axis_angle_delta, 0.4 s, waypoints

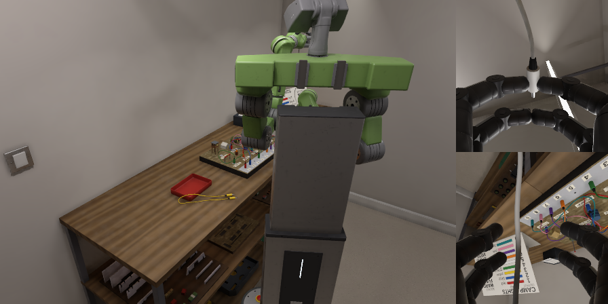R 528 -16 253, 56 12 -82, -21 98 0, 60, tips 18 -38 147, 18 38 146, -18 38 146, -18 -38 146. L 601 -37 706, 86 -50 9, 44 83 34, 6, tips 19 12 130, 18 -11 130, -18 -7 129, -18 7 128. Base. Camera -1040 197 921, 88 8 -47, 8 -100 0

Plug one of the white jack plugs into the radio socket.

right position: 0.0 0.0 0.1; rotation: -0.99 -0.14 0.01 0.1; gripper: 6.0; thumb: 0.0 0.0 0.0; index: 0.0 0.0 0.0; middle: 0.0 0.0 0.0; ring: 0.0 0.0 0.0
left position: 0.0 0.1 0.0; rotation: 0.88 0.05 -0.47 0.1; gripper: 0.0; thumb: 0.0 -0.4 -0.2; index: 0.0 0.7 -0.3; middle: 0.0 0.1 -0.1; ring: 0.0 -0.1 -0.1
base: 0.0 0.0 0.0
